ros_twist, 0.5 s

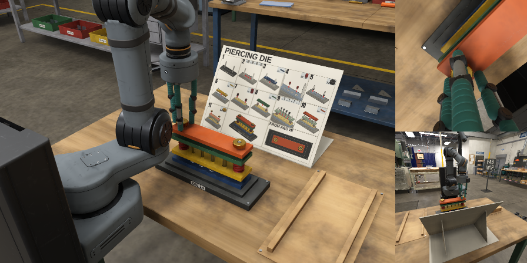R 410 0 163, 0 1 -100, -8 -100 -1, 40. Base. Camera -294 -560 686, 69 50 -53, 57 -82 -3

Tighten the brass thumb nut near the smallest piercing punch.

twist: {linear: {x: 0.000, y: 0.000, z: 0.000}, angular: {x: -0.01, y: -0.02, z: 2.21}}
gripper: {position: 0.040}
cmd_vel: {linear: {x: 0.000, y: 0.000}, angular: {z: 0.000}}
